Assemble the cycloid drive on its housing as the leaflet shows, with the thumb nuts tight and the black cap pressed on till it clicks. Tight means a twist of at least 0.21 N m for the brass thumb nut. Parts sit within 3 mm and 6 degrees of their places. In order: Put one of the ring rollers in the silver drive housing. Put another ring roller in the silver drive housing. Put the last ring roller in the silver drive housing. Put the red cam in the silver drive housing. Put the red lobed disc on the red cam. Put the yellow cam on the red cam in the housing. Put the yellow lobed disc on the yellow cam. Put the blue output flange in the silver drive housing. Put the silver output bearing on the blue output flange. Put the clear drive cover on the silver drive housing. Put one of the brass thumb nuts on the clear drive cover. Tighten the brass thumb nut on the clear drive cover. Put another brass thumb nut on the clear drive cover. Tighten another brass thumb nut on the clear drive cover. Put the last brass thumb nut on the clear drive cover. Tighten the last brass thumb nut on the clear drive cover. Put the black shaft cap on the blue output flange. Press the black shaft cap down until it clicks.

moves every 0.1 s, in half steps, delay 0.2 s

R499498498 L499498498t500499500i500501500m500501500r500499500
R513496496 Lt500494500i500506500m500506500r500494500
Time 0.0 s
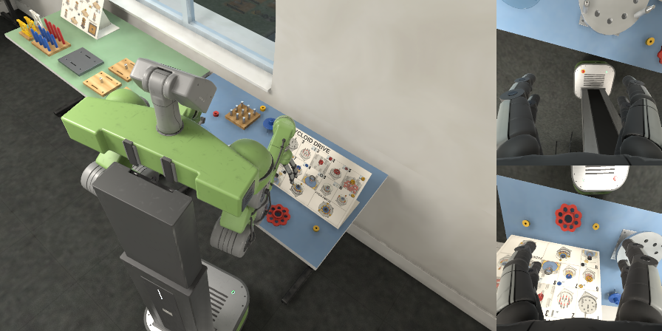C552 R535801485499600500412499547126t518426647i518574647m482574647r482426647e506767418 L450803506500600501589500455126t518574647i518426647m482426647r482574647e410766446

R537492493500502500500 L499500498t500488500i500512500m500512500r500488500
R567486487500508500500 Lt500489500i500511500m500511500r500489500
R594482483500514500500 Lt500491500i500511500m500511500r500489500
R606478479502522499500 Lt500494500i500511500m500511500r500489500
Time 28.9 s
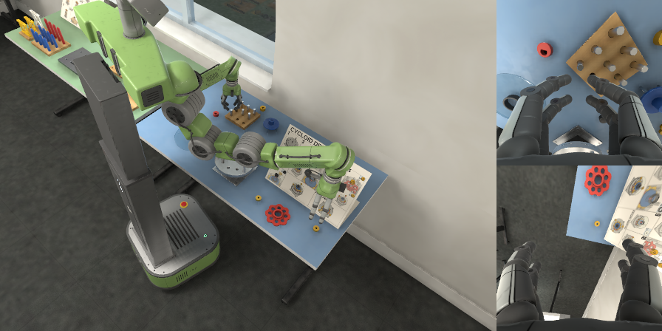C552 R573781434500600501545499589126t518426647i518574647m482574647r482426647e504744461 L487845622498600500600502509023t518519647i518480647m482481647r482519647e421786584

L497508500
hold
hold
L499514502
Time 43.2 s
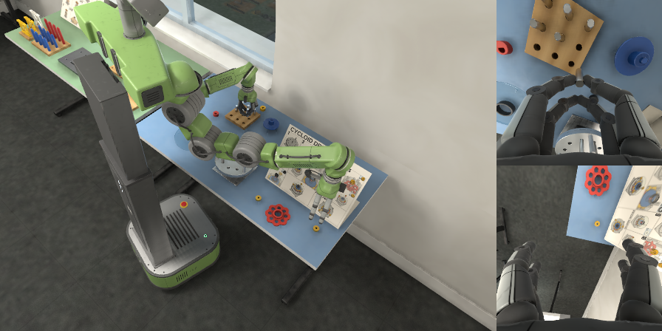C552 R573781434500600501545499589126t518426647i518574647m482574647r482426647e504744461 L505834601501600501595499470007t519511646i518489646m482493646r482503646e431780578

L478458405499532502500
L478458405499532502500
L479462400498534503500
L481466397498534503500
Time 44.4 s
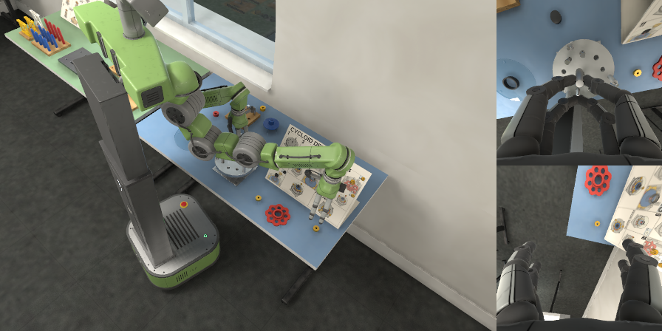C552 R573781434500600501545499589126t518426647i518574647m482574647r482426647e504744462 L492815538500600501553501415007t519511646i518489646m482493646r482503646e422774557

L486538438497510500500
L495554466498504499500
L497568490498502499500
L499572502
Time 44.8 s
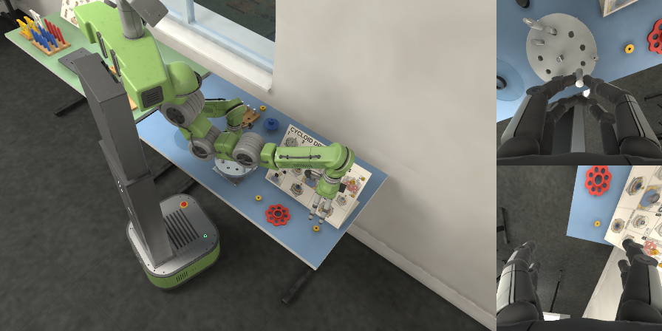C552 R573781433500600501545499589126t518426647i518574647m482574647r482426647e504744462 L489821521500600501543501410007t519511646i518489646m482493646r482503646e422777553

L499558504
L498540503
L499520502
hold
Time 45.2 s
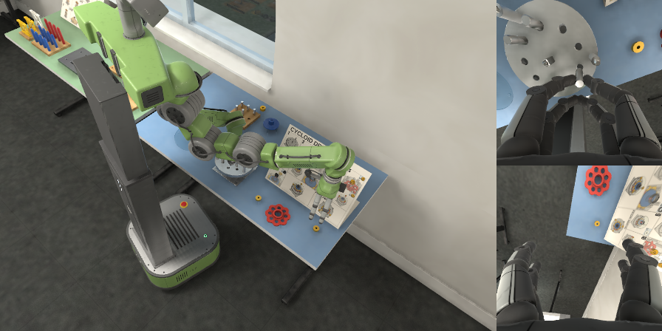C552 R573781434500600501545499589126t518426647i518574647m482574647r482426647e504744462 L489835521500600501542501409007t519511646i518489646m482493646r482503646e421782554

hold
hold
L497502500
L498508499
L498510499
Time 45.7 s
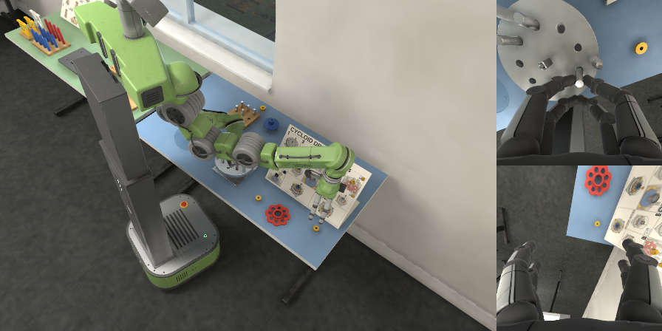C552 R573781434500600501545499589126t518426647i518574647m482574647r482426647e504744462 L490837521500600500542500409007t519511646i518489646m482493646r482503646e421783554

L499508502
L497508500
L497508500
hold
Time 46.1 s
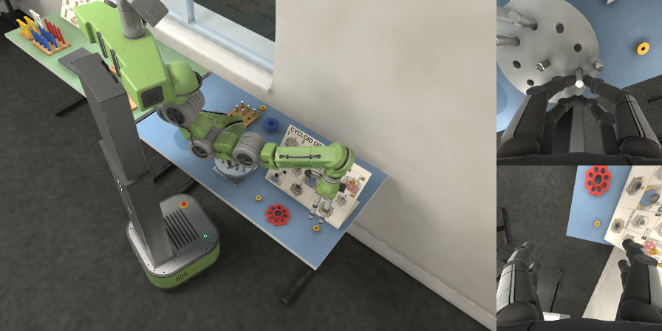C552 R573781434500600501545499589126t518426647i518574647m482574647r482426647e504744462 L490839521500600501542500409007t519511646i518489646m482493646r482503646e421783554

L497500500
hold
hold
L497502500
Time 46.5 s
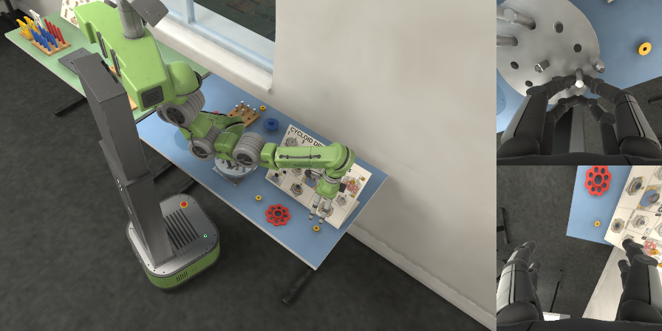C552 R573781434500600501545499589126t518426647i518574647m482574647r482426647e504744462 L490840520500600500542500409007t519511646i518489646m482493646r482503646e421784554

L499508502
L499508502
L499506502
hold
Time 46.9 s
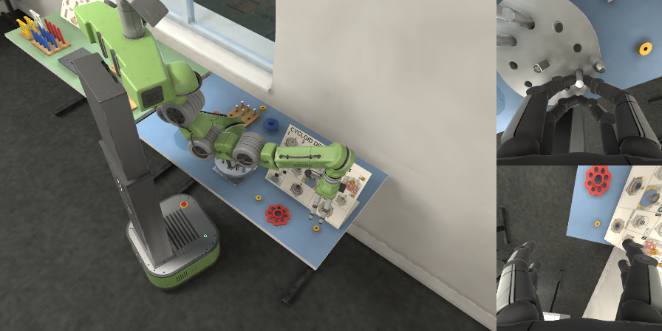C552 R573781434500600501545499589126t518426647i518574647m482574647r482426647e504744462 L490841521500600501542500409007t519511646i518489646m482493646r482503646e421784554

hold
hold
Lt500488495i500519491m500518491r500481490
Lt500499500i500501500m500501500r500499500
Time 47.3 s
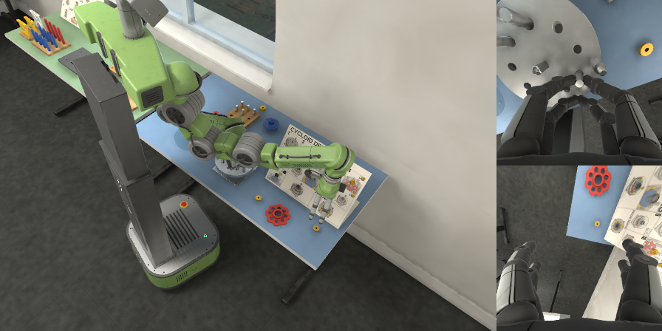C552 R573781434500600501545499589126t518426647i518574647m482574647r482426647e504744462 L490842521501600501542500409007t519512646i518488646m482493646r482503646e421784554

Lt500501500i500499500m500499500r500501500
L497500500t500501500i500499500m500499500r500501500
L497490500t500502499i500499499m500499499r500501499
L497474500500498500500t500502499i500498499m500498499r500502499
L498450503t500508500i500493500m500491500r500510500
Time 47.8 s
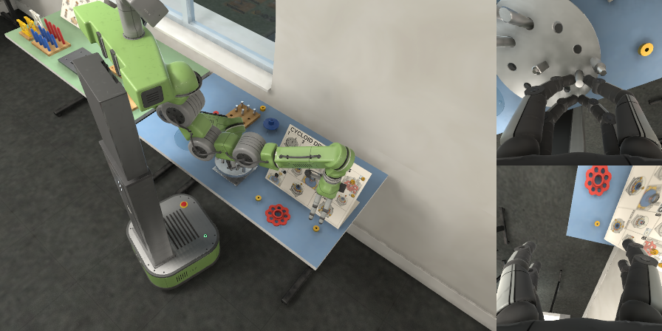C552 R573781434500600501545499589126t518426647i518574647m482574647r482426647e504744462 L490841521500600501542500409012t519514646i518486646m482491646r482506647e421784554

L500430510500498500500t500507501m500491501r500513500
L507430538500490500500t500503501i500497501m500492501
L515444571500480500500
L521460593502466501500m500498500r500503500
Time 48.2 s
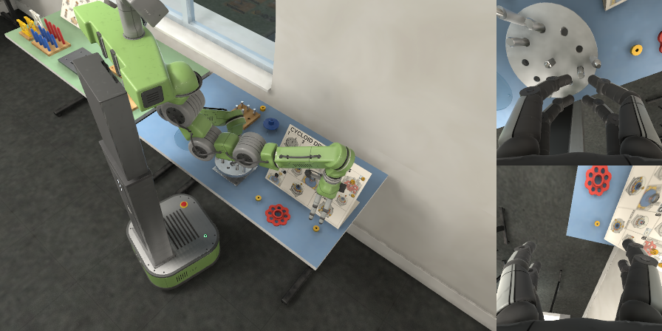C552 R573781434500600501545499589126t518426647i518574647m482574647r482426647e504744462 L491829524501600500546500411025t519521646i518480646m482482647r482517646e421780555

L525472601502452501500
L526480606502446501500
L527482609500444500500
L526486611500444500500
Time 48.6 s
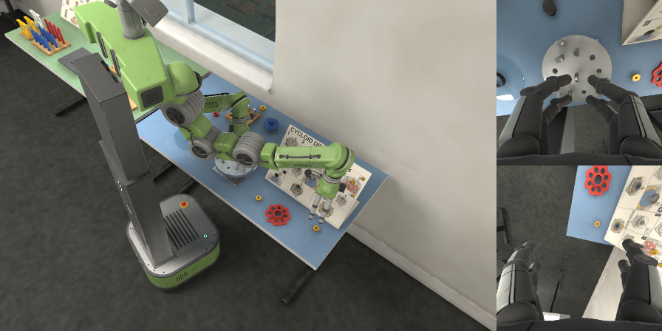C552 R573781434500600501545499589126t518426647i518574647m482574647r482426647e504744462 L497822544500600500571500429023t519520647i518481647m482481647r482519646e424778561

L526490611502444501500
L526496613503444500500
L524504612503444500500
L526512611503442500500
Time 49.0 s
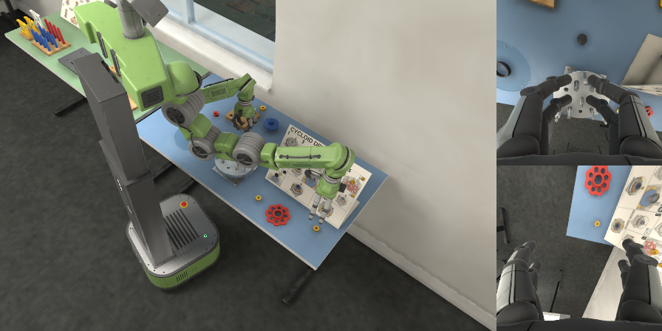C552 R573781434500600501545499589126t518426647i518574647m482574647r482426647e504744462 L504821571500600500595500469023t519520647i518481647m482481647r482519646e429777568

L529516606501442498500
L532520602501444498500
L533524601501444498500
L530530601501444498500
